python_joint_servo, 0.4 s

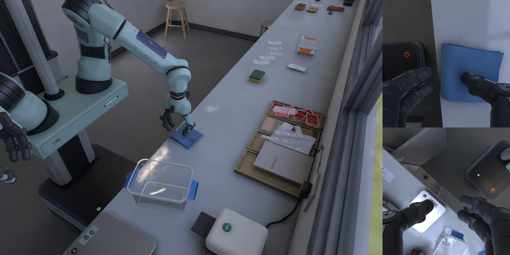R joints -3 -1 -11 106 -46 86 -158, 439 -400 294, 0 0 -100, -65 76 0, 44, tips 0 -34 176, 15 32 178, -15 32 178. L joints -53 63 -66 108 31 60 134, 548 149 26, -5 0 -100, 100 0 -5, 50, tips 0 37 177, 15 -35 178, -15 -35 178. Torso joints 461. Camera 1009 -528 773, -37 64 -67, 87 50 0
right.servo_j([-0.044, -0.014, -0.200, 1.854, -0.801, 1.502, -2.763])
right.gripper.move(0.044)
right.move_thumb(0.000, -0.034, 0.176)
right.move_index(0.015, 0.032, 0.178)
right.move_middle(-0.015, 0.032, 0.178)
left.servo_j([-0.933, 1.103, -1.149, 1.883, 0.547, 1.041, 2.331])
left.gripper.move(0.050)
left.move_thumb(0.000, 0.037, 0.177)
left.move_index(0.015, -0.035, 0.178)
left.move_middle(-0.015, -0.035, 0.178)
torso.move(0.461)

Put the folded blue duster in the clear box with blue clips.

right.servo_j([-0.045, -0.015, -0.199, 1.854, -0.802, 1.503, -2.762])
right.gripper.move(0.045)
right.move_index(0.015, 0.033, 0.178)
right.move_middle(-0.015, 0.033, 0.178)
left.servo_j([-1.003, 1.052, -1.146, 2.053, 0.691, 0.862, 2.286])
left.gripper.move(0.048)
left.move_thumb(0.000, 0.036, 0.177)
left.move_index(0.015, -0.036, 0.178)
left.move_middle(-0.015, -0.037, 0.178)
